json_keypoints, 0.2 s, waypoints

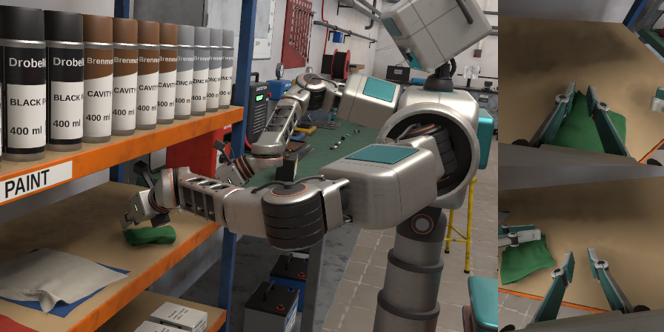R 643 138 973, 77 25 -59, 31 -95 0, 27. L 713 286 957, 67 -49 -55, -54 -84 9, 23. Camera 71 1442 1424, 28 -93 -23, -95 -31 9
{"right": {"points": [550.5, 108.3, 1043.0, 635.7, 160.7, 972.6, 650.3, 115.8, 972.7]}, "left": {"points": [632.0, 345.3, 1023.3, 701.2, 268.3, 959.0, 724.1, 304.3, 954.9]}}

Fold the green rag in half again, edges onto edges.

{"right": {"points": [550.4, 108.2, 1043.0, 635.5, 160.6, 972.5, 650.1, 115.7, 972.6]}, "left": {"points": [616.7, 340.1, 1032.6, 691.9, 269.2, 967.1, 714.5, 311.4, 964.8]}}
